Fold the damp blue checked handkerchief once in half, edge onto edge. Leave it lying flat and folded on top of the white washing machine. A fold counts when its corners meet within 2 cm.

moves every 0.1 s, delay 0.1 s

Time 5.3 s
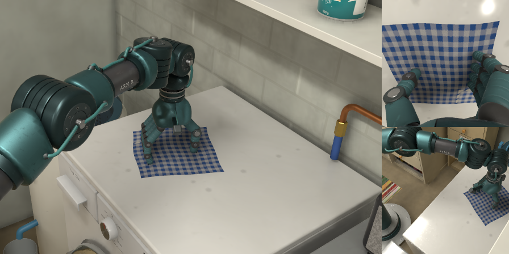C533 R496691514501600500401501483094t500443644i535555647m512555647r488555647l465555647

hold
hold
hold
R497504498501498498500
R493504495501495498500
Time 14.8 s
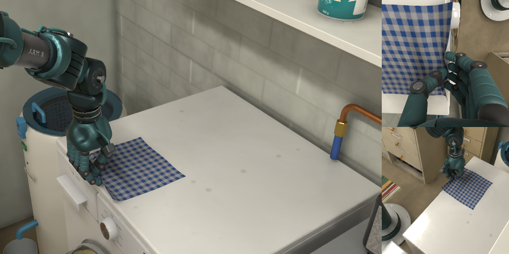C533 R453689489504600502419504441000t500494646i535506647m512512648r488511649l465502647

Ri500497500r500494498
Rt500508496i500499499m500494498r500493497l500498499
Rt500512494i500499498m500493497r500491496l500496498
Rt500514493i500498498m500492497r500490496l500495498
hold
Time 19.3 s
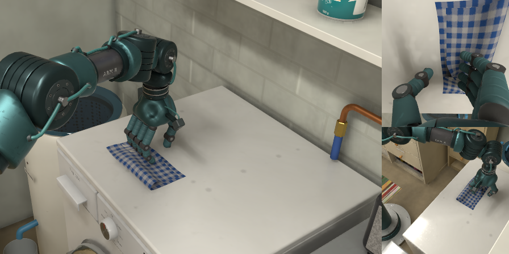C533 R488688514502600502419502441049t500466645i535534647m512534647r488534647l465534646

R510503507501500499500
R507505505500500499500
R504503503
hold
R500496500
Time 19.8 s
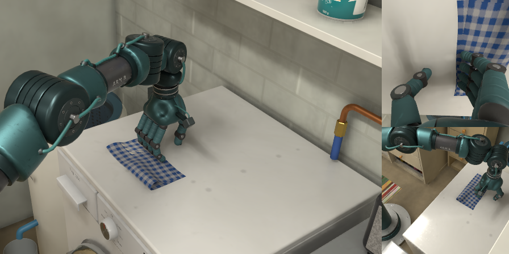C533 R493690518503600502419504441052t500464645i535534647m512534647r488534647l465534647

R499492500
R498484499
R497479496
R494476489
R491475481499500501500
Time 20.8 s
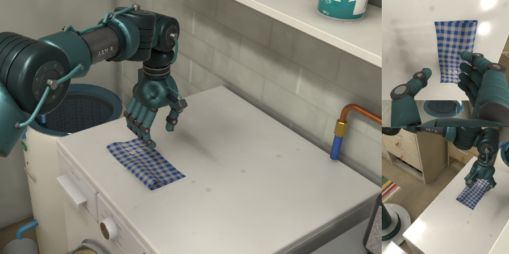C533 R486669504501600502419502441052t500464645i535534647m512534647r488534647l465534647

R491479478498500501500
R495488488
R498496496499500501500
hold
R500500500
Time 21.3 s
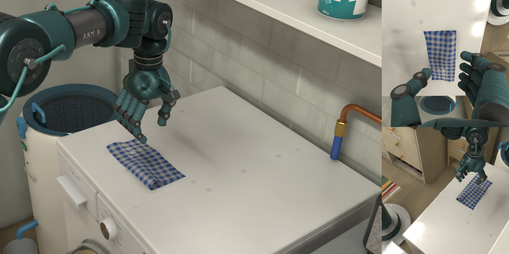C533 R483661496500600500419500441052t500464645i535534647m512534647r488534647l465534647

hold
hold
hold
hold
hold
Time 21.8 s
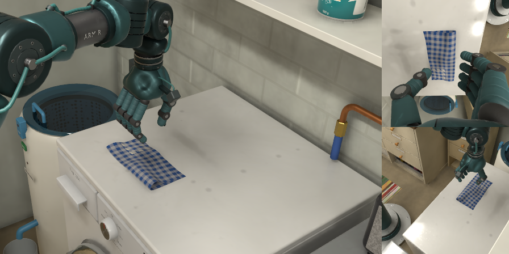C533 R483661496500600500419500441052t500464645i535534647m512534647r488534647l465534647

hold
hold
hold
hold
hold
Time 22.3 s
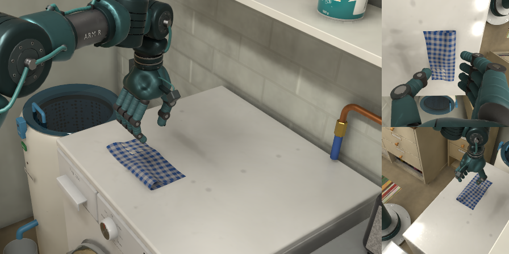C533 R483661496500600500419500441052t500464645i535534647m512534647r488534647l465534647

done
